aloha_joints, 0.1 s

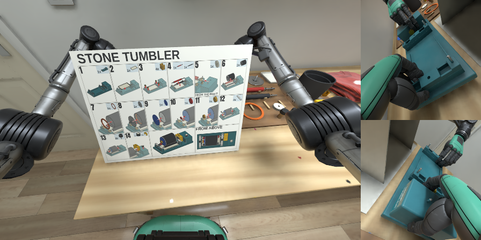R joints 85 18 -35 47 88 -99 -74, 649 -124 67, -3 16 -99, -11 98 17, 64, tips 15 6 125, 23 86 125, 6 86 125, -10 43 56, -22 42 51. L joints 81 25 -32 54 86 -93 -66, 662 168 59, 1 -15 -99, -11 98 -15, 18, tips 15 -31 124, 21 -63 126, 4 -64 126, -13 -64 122, -28 -59 110. Torso joints 140. Base. Head 0 34. Camera 206 0 369, 64 0 -77, 0 -100 0
[1.407, 0.435, -0.559, 0.944, 1.496, -1.623, -1.154, 0.18, 0.015, -0.031, 0.124, 0.021, -0.063, 0.126, 0.004, -0.064, 0.126, -0.013, -0.064, 0.122, -0.028, -0.059, 0.110, 1.488, 0.319, -0.603, 0.815, 1.529, -1.727, -1.296, 0.67, 0.015, 0.006, 0.125, 0.023, 0.086, 0.125, 0.006, 0.086, 0.125, -0.010, 0.043, 0.056, -0.022, 0.042, 0.051, 0.140, 0.000, 0.000, 0.000, 0.001, 0.600]

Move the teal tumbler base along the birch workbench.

[1.420, 0.449, -0.544, 0.985, 1.505, -1.642, -1.113, 0.03, 0.021, -0.072, 0.101, 0.020, -0.036, 0.114, 0.005, -0.051, 0.119, -0.012, -0.056, 0.119, -0.028, -0.059, 0.110, 1.501, 0.334, -0.584, 0.863, 1.545, -1.752, -1.251, 0.51, 0.019, 0.056, 0.112, 0.022, 0.062, 0.122, 0.005, 0.060, 0.118, -0.010, 0.043, 0.056, -0.022, 0.041, 0.052, 0.141, 0.000, 0.000, 0.000, 0.001, 0.600]
